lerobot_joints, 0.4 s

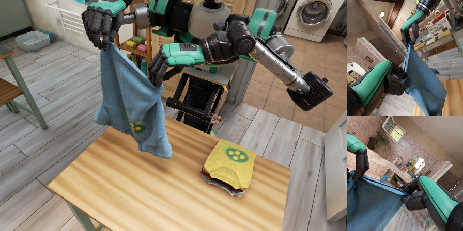R joints 81 49 -39 127 46 -89 49, 511 -137 462, 51 8 -85, 84 13 52, 0, tips 17 45 122, 22 57 126, 4 55 124, -12 50 122, -28 53 109. L joints 82 46 -48 108 93 -60 -3, 506 29 413, 20 -39 -90, -43 79 -44, 0, tips 16 -42 123, 21 -58 126, 4 -56 126, -12 -51 122, -28 -51 109. Torso joints 245. Base. Camera 922 263 745, -65 -29 -70, -46 89 6
{"right_j1.pos": 81.3, "right_j2.pos": 48.8, "right_j3.pos": -38.8, "right_j4.pos": 127.4, "right_j5.pos": 45.8, "right_j6.pos": -88.6, "right_j7.pos": 48.8, "right_grip.pos": 0, "right_thumb_x.pos": 16.7, "right_thumb_y.pos": 44.6, "right_thumb_z.pos": 121.9, "right_index_x.pos": 22.3, "right_index_y.pos": 56.7, "right_index_z.pos": 125.9, "right_middle_x.pos": 4.0, "right_middle_y.pos": 55.2, "right_middle_z.pos": 124.5, "right_ring_x.pos": -12.2, "right_ring_y.pos": 50.3, "right_ring_z.pos": 121.9, "right_little_x.pos": -28.0, "right_little_y.pos": 52.5, "right_little_z.pos": 109.2, "left_j1.pos": 82.4, "left_j2.pos": 45.6, "left_j3.pos": -48.3, "left_j4.pos": 107.9, "left_j5.pos": 92.8, "left_j6.pos": -59.6, "left_j7.pos": -2.7, "left_grip.pos": 0, "left_thumb_x.pos": 16.0, "left_thumb_y.pos": -41.7, "left_thumb_z.pos": 123.2, "left_index_x.pos": 21.0, "left_index_y.pos": -57.8, "left_index_z.pos": 126.1, "left_middle_x.pos": 4.0, "left_middle_y.pos": -55.6, "left_middle_z.pos": 126.0, "left_ring_x.pos": -12.5, "left_ring_y.pos": -50.6, "left_ring_z.pos": 122.3, "left_little_x.pos": -28.0, "left_little_y.pos": -51.3, "left_little_z.pos": 109.0, "t1.pos": 245.4, "forward.pos": 0.0, "left.pos": 0.0, "turn_left.pos": 0.0}

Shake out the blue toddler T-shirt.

{"right_j1.pos": 86.9, "right_j2.pos": 46.4, "right_j3.pos": -40.6, "right_j4.pos": 124.9, "right_j5.pos": 45.1, "right_j6.pos": -92.4, "right_j7.pos": 50.0, "right_grip.pos": 0, "right_thumb_x.pos": 17.6, "right_thumb_y.pos": 61.1, "right_thumb_z.pos": 114.1, "right_index_x.pos": 20.2, "right_index_y.pos": 41.3, "right_index_z.pos": 119.5, "right_middle_x.pos": 4.0, "right_middle_y.pos": 50.1, "right_middle_z.pos": 122.3, "right_ring_x.pos": -12.2, "right_ring_y.pos": 50.8, "right_ring_z.pos": 121.9, "right_little_x.pos": -28.0, "right_little_y.pos": 53.0, "right_little_z.pos": 109.3, "left_j1.pos": 84.4, "left_j2.pos": 41.5, "left_j3.pos": -54.6, "left_j4.pos": 110.4, "left_j5.pos": 81.1, "left_j6.pos": -60.4, "left_j7.pos": 9.5, "left_grip.pos": 0, "left_thumb_x.pos": 18.0, "left_thumb_y.pos": -65.7, "left_thumb_z.pos": 111.9, "left_index_x.pos": 19.6, "left_index_y.pos": -40.4, "left_index_z.pos": 118.9, "left_middle_x.pos": 4.6, "left_middle_y.pos": -46.3, "left_middle_z.pos": 121.3, "left_ring_x.pos": -11.7, "left_ring_y.pos": -46.1, "left_ring_z.pos": 120.2, "left_little_x.pos": -28.0, "left_little_y.pos": -51.3, "left_little_z.pos": 109.0, "t1.pos": 244.2, "forward.pos": -0.1, "left.pos": -0.2, "turn_left.pos": 0.0}
